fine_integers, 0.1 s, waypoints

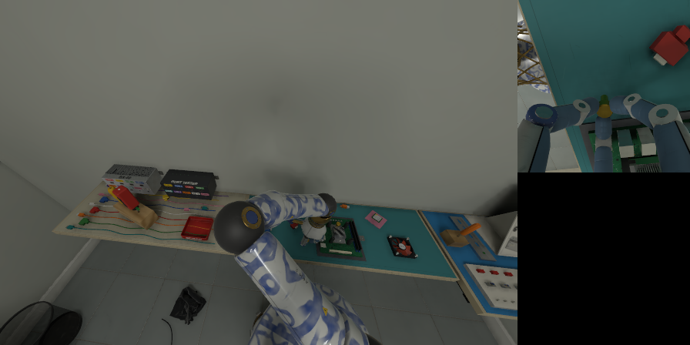R 383 132 44, -1 0 -100, 94 -35 -1, 12, tips 0 -14 145, 14 8 146, -11 6 146. Base. Head 25 45. Camera 14 186 754, 64 30 -71, 42 -91 0
38303,13155,4429,-25744,-17885,72,1238,0,-1406,14544,1358,773,14558,-1131,619,14560,0,0,0,4378,7867

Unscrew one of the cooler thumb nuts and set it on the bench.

38192,13105,4293,-25740,-17891,71,0,100,-499,14158,32,-149,13710,-357,290,14182,-2,-1,-1,4376,7868
